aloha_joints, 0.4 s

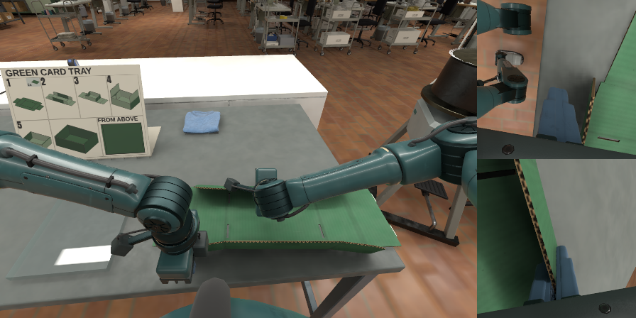R joints 84 31 -114 113 -155 76 18, 507 -112 27, 72 -7 -69, 68 -7 73, 2. L joints 96 27 -113 127 82 -71 5, 301 72 41, 0 0 -100, 100 -9 0, 0. Torso joints 373. Base. Head -6 41. Camera 113 -8 489, 75 -7 -66, -10 -100 0
[1.675, 0.474, -1.968, 2.225, 1.426, -1.234, 0.093, 0.00, 1.459, 0.540, -1.987, 1.978, -2.708, 1.332, 0.319, 0.02, 0.373, 0.000, 0.000, 0.000, -0.099, 0.721]

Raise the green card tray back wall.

[1.675, 0.474, -1.968, 2.223, 1.426, -1.234, 0.091, 0.00, 1.480, 0.541, -1.965, 1.950, -2.600, 1.299, 0.255, 0.00, 0.373, 0.000, 0.000, 0.000, -0.100, 0.721]
